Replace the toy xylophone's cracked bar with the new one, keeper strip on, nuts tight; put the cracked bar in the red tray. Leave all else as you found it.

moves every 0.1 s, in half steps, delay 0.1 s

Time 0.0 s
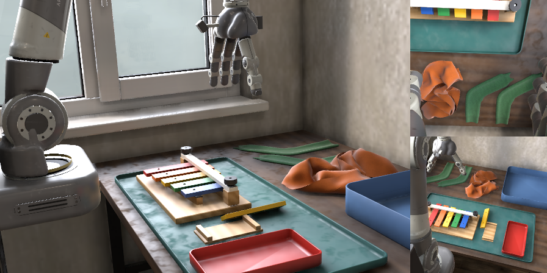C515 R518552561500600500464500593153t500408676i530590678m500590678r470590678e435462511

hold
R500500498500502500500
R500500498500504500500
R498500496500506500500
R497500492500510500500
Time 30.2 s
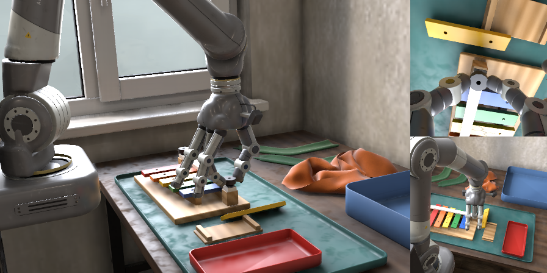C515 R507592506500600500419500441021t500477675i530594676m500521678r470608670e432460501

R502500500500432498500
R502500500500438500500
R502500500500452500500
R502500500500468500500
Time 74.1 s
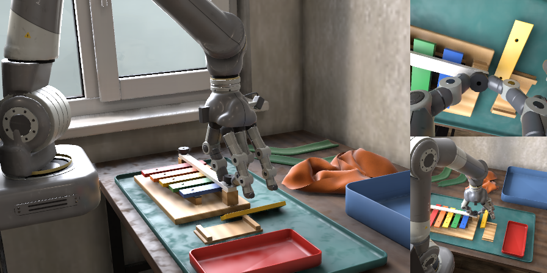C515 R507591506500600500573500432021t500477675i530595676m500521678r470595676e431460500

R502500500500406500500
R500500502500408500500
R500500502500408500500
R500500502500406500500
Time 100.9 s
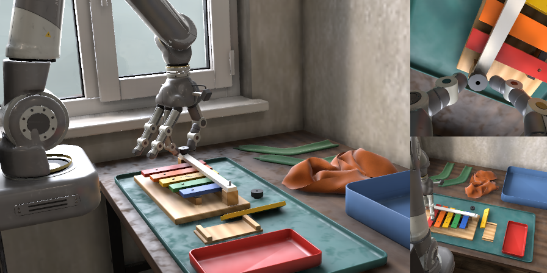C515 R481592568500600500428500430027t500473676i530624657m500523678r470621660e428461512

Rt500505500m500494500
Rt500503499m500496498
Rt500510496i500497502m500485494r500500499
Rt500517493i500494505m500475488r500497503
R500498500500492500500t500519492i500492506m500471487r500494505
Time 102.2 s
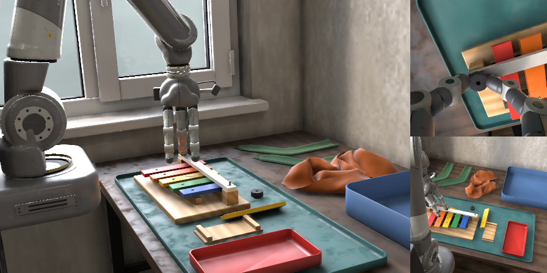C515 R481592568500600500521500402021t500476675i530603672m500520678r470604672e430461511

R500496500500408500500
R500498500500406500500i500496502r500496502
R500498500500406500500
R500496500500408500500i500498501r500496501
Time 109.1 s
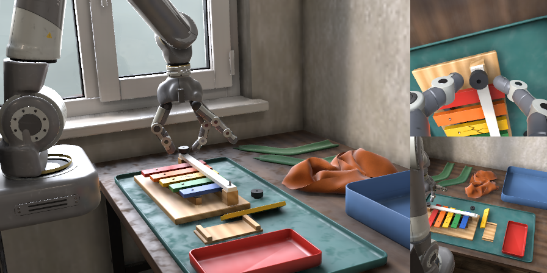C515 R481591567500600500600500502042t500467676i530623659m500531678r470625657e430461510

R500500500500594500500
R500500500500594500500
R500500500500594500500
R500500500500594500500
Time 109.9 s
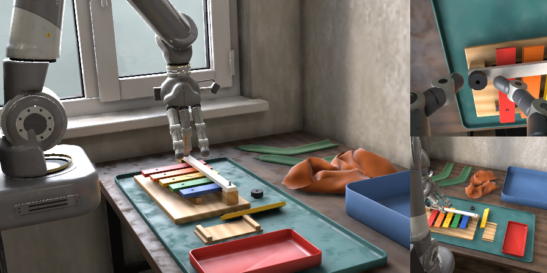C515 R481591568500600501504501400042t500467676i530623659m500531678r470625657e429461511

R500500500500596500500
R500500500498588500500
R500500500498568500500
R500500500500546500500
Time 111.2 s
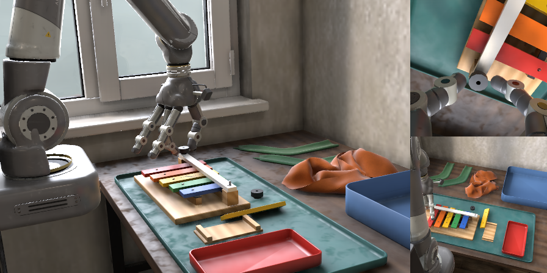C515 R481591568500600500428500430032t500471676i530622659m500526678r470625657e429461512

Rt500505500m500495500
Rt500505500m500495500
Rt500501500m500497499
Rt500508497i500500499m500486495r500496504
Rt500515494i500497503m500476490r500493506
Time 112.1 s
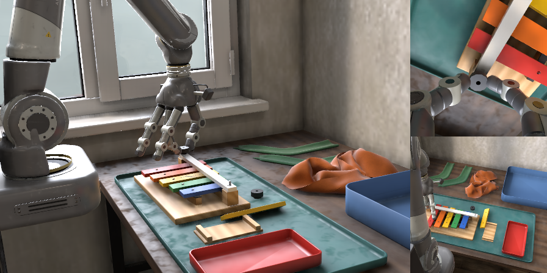C515 R481592568500600500439500421021t500477675i530614666m500521678r470616664e429461511

R500498500500412500500i500492505r500492505
R500500500502408500500r500492505
R500500500502406500500i500493504r500492505
R498498500500406500500i500493504r500492505
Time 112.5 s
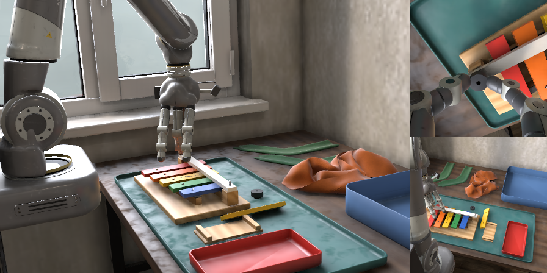C515 R481592568500600500491500400021t500477675i530606671m500521678r470607670e430461511

R498498500500406500500
R500500500500406500500
R500498500500408500500
R500498498500408500500
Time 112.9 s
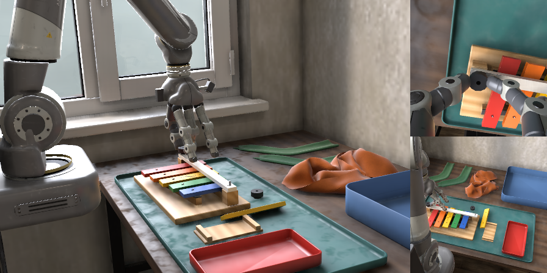C515 R481591568500600500567500425021t500477675i530599675m500521678r470600675e430461511

R500498498500406500500
R500498500500406500500
R500500500500408500500e509500493
R500498498500408502500
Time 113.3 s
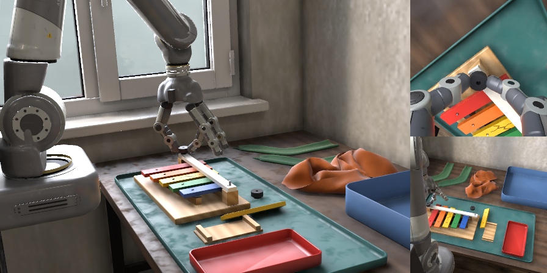C515 R481591568500600500598500479021t500477675i530599675m500521678r470599675e430461510

R500498498500406502500
R498498500500406500500
R498498498500406500500
R500500500500406500500
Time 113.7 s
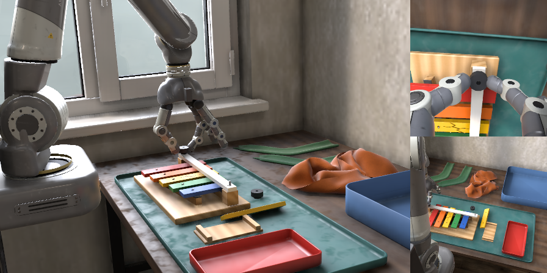C515 R481591568500600500583500556021t500477675i530599675m500521678r470599675e431461509

R502500500500408500500
R502498500500406500500
R502498498500406500500
R502498498500406500500
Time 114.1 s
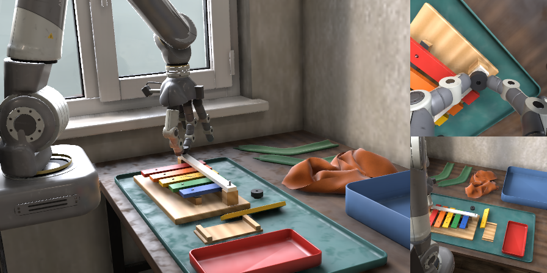C515 R481591568500600500534500594021t500477675i530599675m500521678r470599675e432461508

R502500500498408500500
R500500500498408500500
R500498498500406500500e511502489
R500498498500406500500
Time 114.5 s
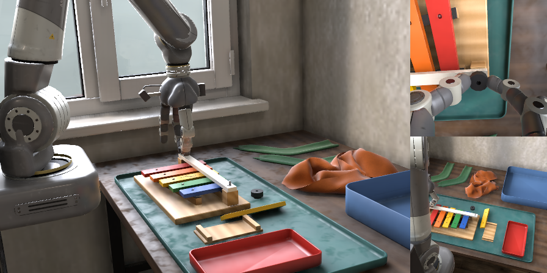C515 R481591568500600500455500589021t500477675i530599675m500521678r470599675e434461506

R500500500500408500500
R500500500500408500500
R500498500500408500500
R500498500498406500500
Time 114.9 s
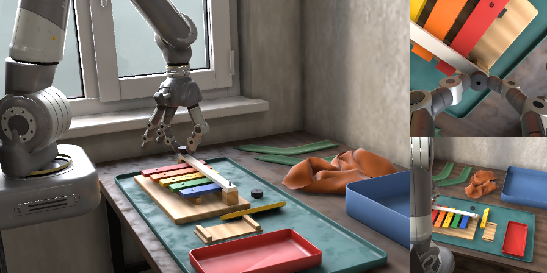C515 R481591568500600500411500546021t500477675i530599675m500521678r470599675e435461505

R500498500498414500500
R500498500500432500500
R500498500502454500500
R500500500500480500500
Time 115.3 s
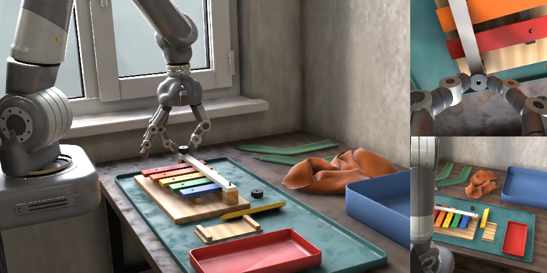C515 R481591568500600500402500480021t500477675i530599675m500521678r470599675e438462502

hold
hold
Rt500511496i500499500m500482493
Rt500502499i500499500m500497499
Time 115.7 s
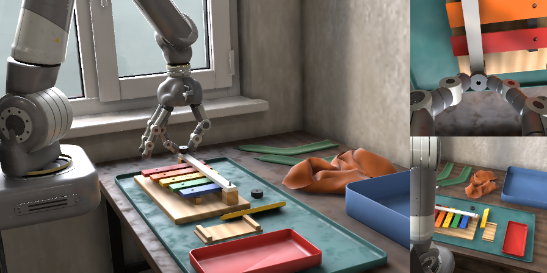C515 R481591568500600500403500476022t500476676i530598675m500522678r470599675e439462502

Rt500499500i500501500m500501500
Rt500498500i500501500m500502500
Rt500497500m500503500
Rt500494500i500504498m500506500r500505497
Rt500491500i500513492m500508500r500514491
Rt500493500i500514491r500515491
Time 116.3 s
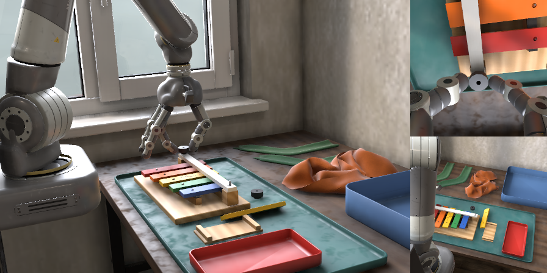C515 R481591568500600500403500476032t500472676i530601674m500527678r470602674e439462502

Rt500496500i500513491r500515490
Ri500512491r500512490
R500498500500508500500i500511491r500508493
R500498498500526500500i500508493r500505496
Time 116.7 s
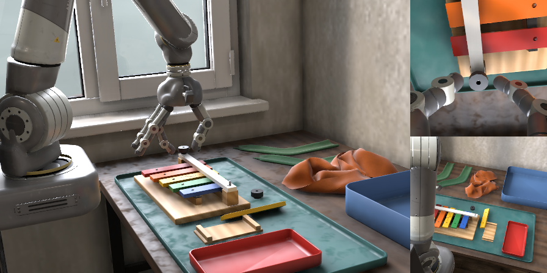C515 R481591568500600500403500477042t500466676i530618663m500532678r470619662e438462503

R500500498500550500500r500503497
R500502500500578500500r500504497
R500500500500594500500i500501499r500505496
R500500500500598500500r500505496
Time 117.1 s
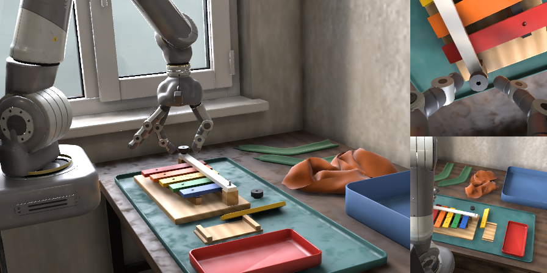C515 R481591568500600500403500523042t500466676i530624657m500532678r470619662e436461505

R500500500500600500500r500505496
R500500500500600500500
R500500500500598500500
R500500498500598500500
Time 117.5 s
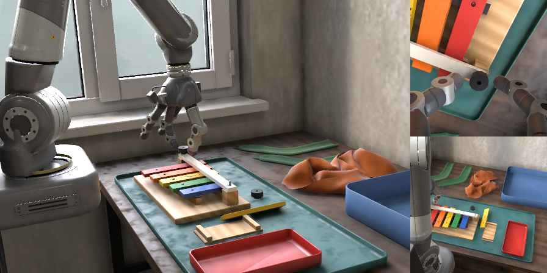C515 R481591568500600500438500579042t500466676i530624657m500532678r470624658e434461507

R500500500500600500500
R500500500500600500500
R500500500500598500500
R500500500500598500500
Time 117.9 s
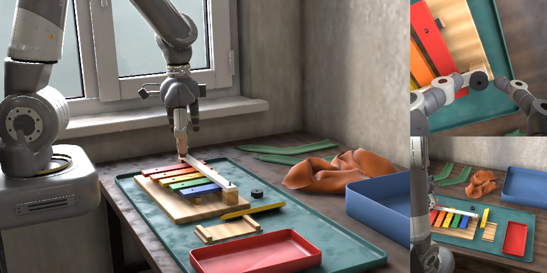C515 R482591568500600500510500600042t500466676i530624657m500532678r470625657e432461508

R498500500500600500500
R500500500500600500500
R500498500500598500500
R500498502500598500500
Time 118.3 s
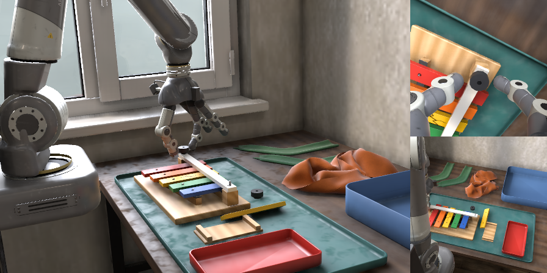C515 R481591567500600500582500557042t500466676i530624657m500532678r470625657e431461509

R500500500500598500500
R500500500500600500500
R500500500500598500500
R500500500500596500500
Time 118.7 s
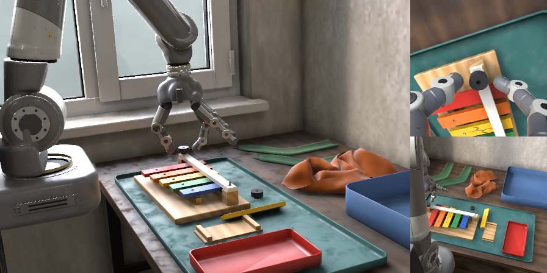C515 R481591567499600500599501484042t500466676i530624657m500532678r470625657e430461510

R502500500500596500500
R500500500500596500500
R500500500500598500500
R500498500500596500500
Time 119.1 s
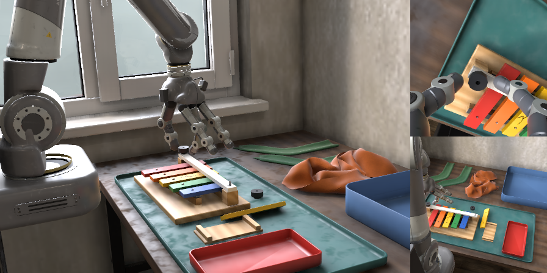C515 R481591568499600500569501427042t500466676i530624657m500532678r470625657e430461511

R500498500500594500500
R500500500498594500500
R500502500498594500500
R500502500500596500500
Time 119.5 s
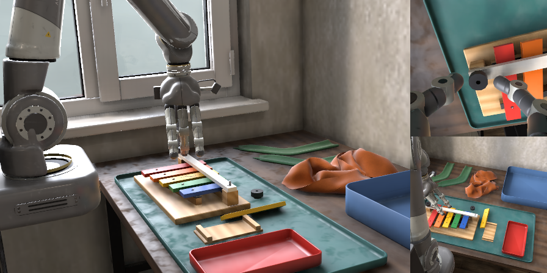C515 R481591568500600500493500400042t500466676i530624657m500532678r470625657e429460512

R500500498500592500500
R500500498500576498500
R500500500500558498500
R500500500500532500500
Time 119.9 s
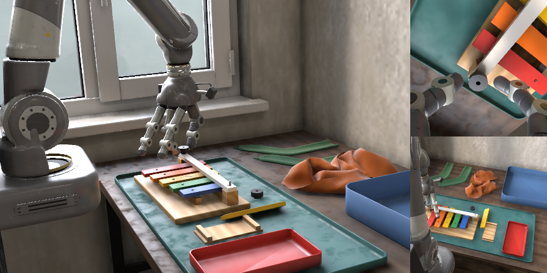C515 R481591568500600500435500424042t500466676i530624657m500532678r470625657e428460512

hold
hold
hold
hold
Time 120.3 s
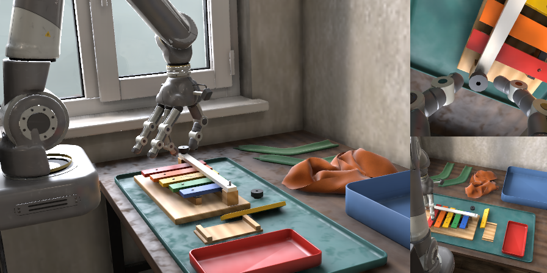C515 R481591568500600500429500430042t500466676i530624657m500532678r470625657e428460512

hold
hold
R500502500
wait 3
Rt500505500m500495500
hold
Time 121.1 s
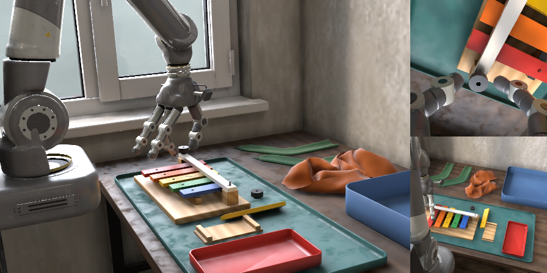C515 R481592568500600500429500430041t500467676i530624657m500531678r470625657e429460512

Rt500505500m500495500
Rt500505500m500495500
Rt500505500m500495500
Rt500505500m500495500
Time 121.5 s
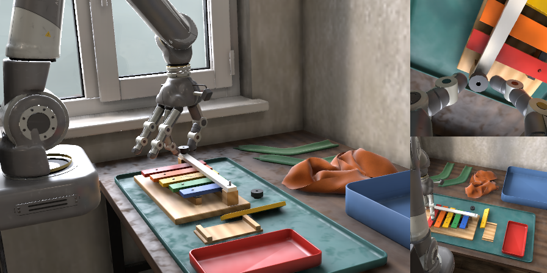C515 R481592568500600500429500430030t500472676i530624657m500525678r470625657e429460512

Rt500505500m500495500
Rt500501500m500499500
Rt500506498i500498502m500490496r500497502
Rt500513495i500494505m500479491r500494505
Rt500519492i500493506m500471487r500493506
Ri500492506r500492506
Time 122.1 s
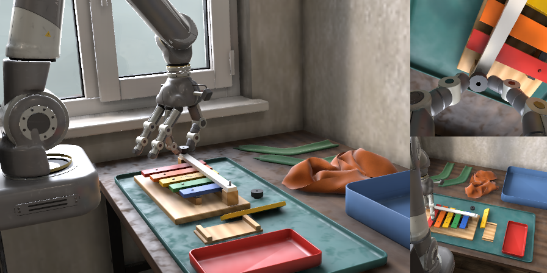C515 R481592568500600500429500430022t500476675i530621660m500521677r470621660e429460512

R500498500500492500500i500492506r500492506
R500498500500472500500i500492506r500492506e504500494
R500498500500448500500i500492505r500492505
R500498500500426500500i500492505r500492505
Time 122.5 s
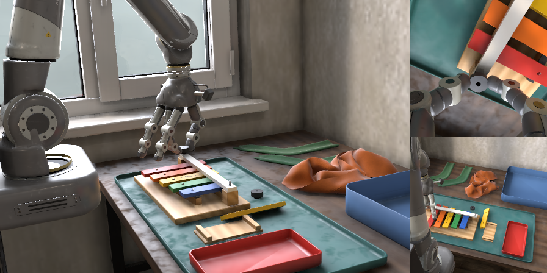C515 R481592568500600500440500420021t500477675i530612667m500521677r470612667e429461511

R498498500500412500500i500492505r500492505
R498498500500408500500i500492505r500492505
R500498500500406500500i500492504r500492504
R500498500500406500500i500493503r500495502
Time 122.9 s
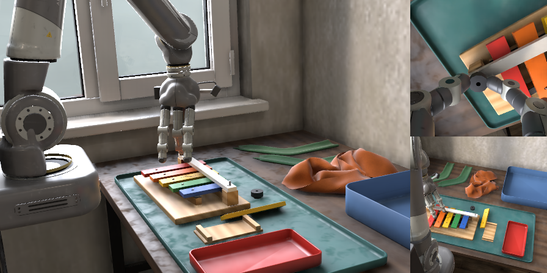C515 R481592568500600500493500400021t500477675i530603672m500521677r470603673e430461511

R500498500500406500500i500495502r500497501
R500498498500406500500i500496502r500496501
R500498498500406500500
R500498498500408500500
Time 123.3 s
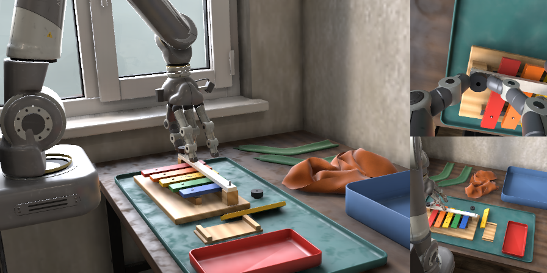C515 R481592568500600500568500427021t500477675i530595676m500521677r470595676e430461511

R500498498500408500500
R500498498500406502500
R500498498500406502500
R500498498500408500500e507500490
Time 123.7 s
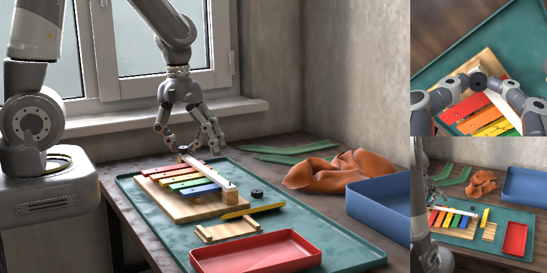C515 R481592568500600500599500490021t500477675i530594676m500521677r470594676e431461510

R500498498500408500500
R502500498500406500500
R500500498500406500500
R500498498500408500500
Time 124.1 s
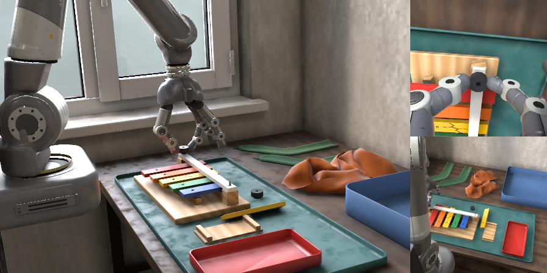C515 R481592568500600500582500558021t500477675i530594676m500521677r470594676e432461509

R502500500500408502500
R502500500500406502500
R502498500500406500500
R502498500500408498500
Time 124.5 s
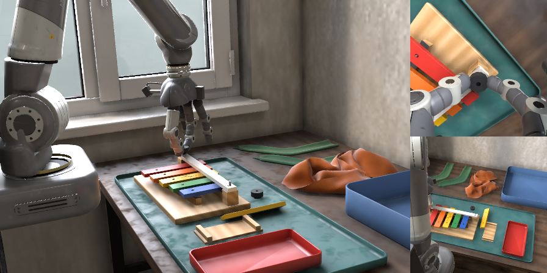C515 R481592568499600500532500595021t500477675i530594676m500521677r470594676e433461508

R500498500500408500500
R500498500500406500500
R502498500500406500500
R502498500500406500500
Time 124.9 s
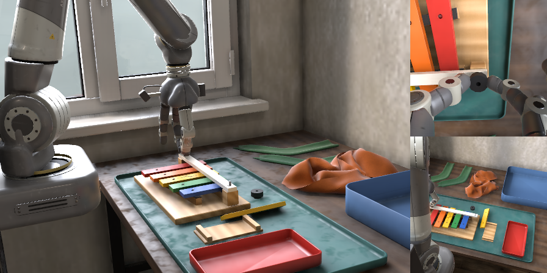C515 R481591568500600500453500588021t500477675i530594676m500521677r470594676e434461507

R502498500500408500500e513502489
R502498500500406500500
R500498500500406500500
R500498500500408498500
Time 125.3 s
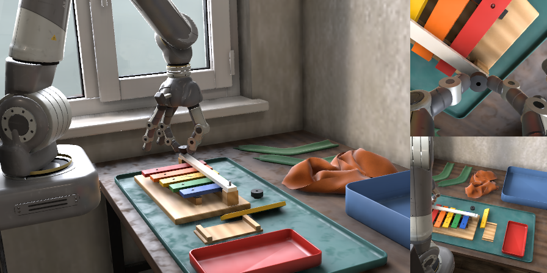C515 R481591568500600500407500536021t500477675i530594676m500521677r470594676e436461504

R500498500500416498500
R500498502500434500500
R500498502500458500500
R500498502500482500500
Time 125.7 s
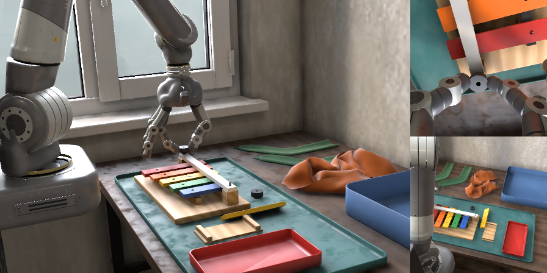C515 R481591568500600500401500483021t500477675i530594676m500521677r470594676e438462503

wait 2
Rt500510497m500484495
Rt500501500m500498500
Rt500499500m500501500
Rt500497500m500502500
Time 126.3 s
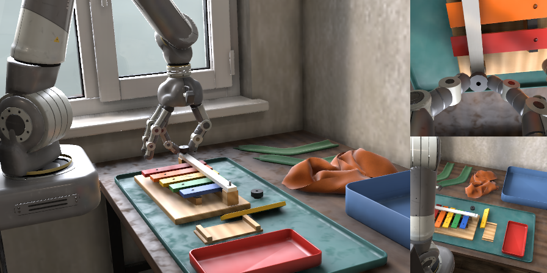C515 R481591568500600500403500475023t500476676i530594676m500522678r470594676e439462503

R498500500t500496499m500503499
Rt500493500i500507497m500507500r500507497
Rt500493500i500517491m500508500r500515492
Ri500517491r500522488
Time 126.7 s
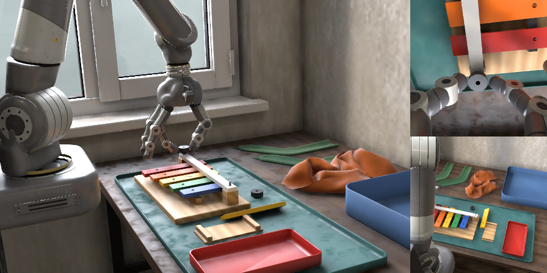C515 R481591568500600500403500475036t500470675i530601674m500528678r470600673e438462503

Ri500516490r500517489
Ri500514490r500513491
R500500500500510500500i500510492r500509492
R500500500500530500500i500508493r500508494
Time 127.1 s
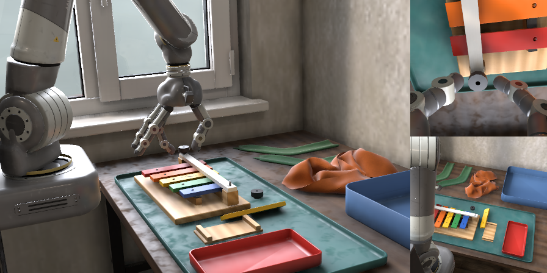C515 R481591568500600500402500478042t500467676i530620661m500532678r470620661e438462503

R500500500500554500500
R500500498500578500500
R500500500500594500500
R500500500500600500500i500501499
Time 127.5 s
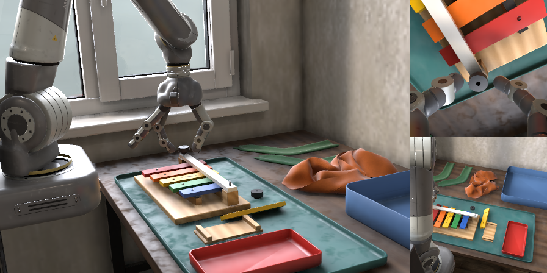C515 R481591568500600500403500524042t500467676i530624658m500532678r470625657e436461504

R500498500500600500500
R500500500500598500500
R500500500500598500500
R500500500500600500500
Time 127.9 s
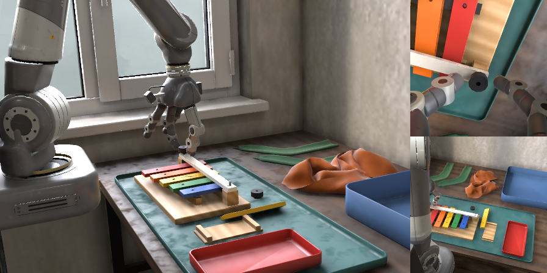C515 R481591568500600500447500585042t500467676i530625657m500532678r470625657e434461507

R500498500500600500500
R500500500500598500500
R500500498500598500500
R500500498500600500500
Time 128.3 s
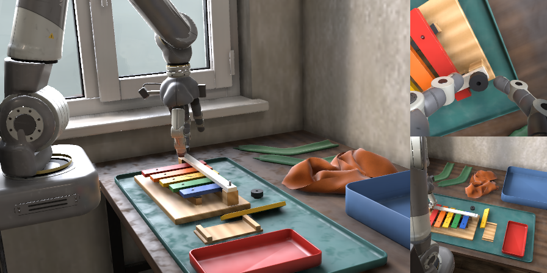C515 R482591568500600499521500598042t500467676i530625657m500532678r470625657e432461508

R500500500500600500500
R500500502500598500500
R500498500500598500500
R500498500500598500500
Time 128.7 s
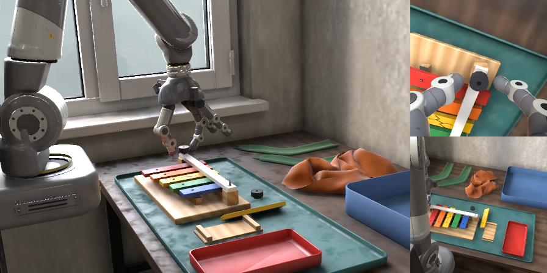C515 R481591567500600499588501548042t500467676i530625657m500532678r470625657e431461510

R500500500500598500500
R500500500500598498500
R498500500500596498500
R498500500500594500500
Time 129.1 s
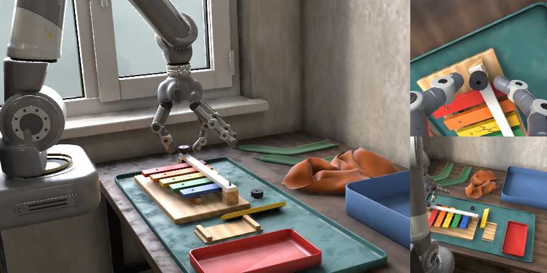C515 R481591567500600500597500475042t500467676i530625657m500532678r470625657e430460510

R500500500502594500500
R502500500500594500500
R500500500500594500500
R500500500500594500500
